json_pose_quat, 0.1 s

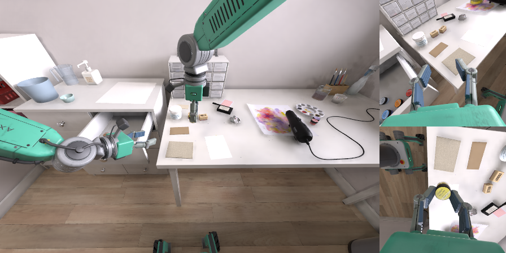R 503 -68 278, 0 -1 -100, 97 -23 0, 33. L 476 116 209, 64 -61 -47, -70 -72 0, 55. Base. Camera 126 -8 569, 74 -9 -67, -12 -99 0
{"right": {"position": [0.503, -0.068, 0.278], "rotation": [0.001, 0.786, 0.619, -0.003], "gripper": 0.033}, "left": {"position": [0.476, 0.116, 0.209], "rotation": [0.193, 0.794, -0.322, 0.478], "gripper": 0.055}, "base": [0.000, 0.000, 0.000]}

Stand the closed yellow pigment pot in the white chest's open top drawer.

{"right": {"position": [0.503, -0.069, 0.278], "gripper": 0.000}, "base": [0.015, 0.062, -0.016]}
